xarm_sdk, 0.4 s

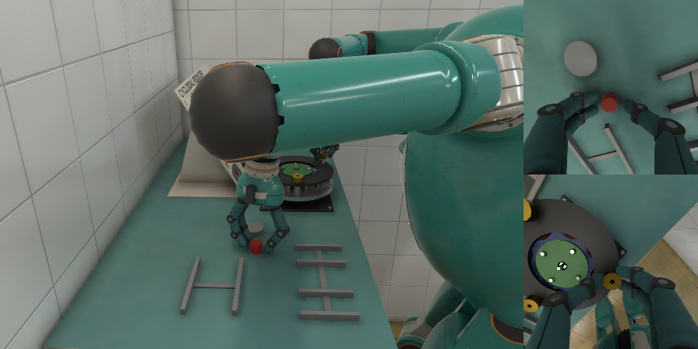R 354 -90 100, -1 -4 -100, -35 -94 4, 16, tips 0 -17 144, 12 15 146, -12 17 146. L 364 232 22, 7 0 -100, -100 3 -7, 34, tips 0 26 146, 12 -25 146, -12 -25 147. Base. Camera 41 829 452, 43 -81 -39, -89 -46 0
right.set_servo_cartesian([353.6, -90.4, 99.9, 177.6, -0.2, -20.6])
right.set_gripper_position(105)
right.move_thumb(0.0, -16.8, 144.2)
right.move_index(11.5, 15.1, 145.5)
right.move_middle(-11.5, 16.6, 145.8)
left.set_servo_cartesian([364.0, 232.3, 22.5, -175.7, -0.1, -91.7])
left.set_gripper_position(228)
left.move_thumb(0.0, 25.9, 145.6)
left.move_index(11.5, -25.0, 146.4)
left.move_middle(-11.5, -25.1, 146.6)
base.move(0.0, 0.0, 0.0)

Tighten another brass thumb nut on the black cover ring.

right.set_servo_cartesian([353.9, -92.5, 93.2, 177.2, -0.2, -56.8])
right.set_gripper_position(2)
right.move_thumb(0.0, 1.2, 136.2)
right.move_index(11.5, 3.1, 141.5)
right.move_middle(-11.5, -0.3, 139.8)
left.set_servo_cartesian([364.2, 232.3, 21.5, -175.7, -0.1, -91.8])
left.move_thumb(0.0, 25.5, 145.3)
left.move_index(11.5, -25.0, 146.1)
left.move_middle(-11.5, -25.2, 146.5)
base.move(0.0, -0.1, 0.0)
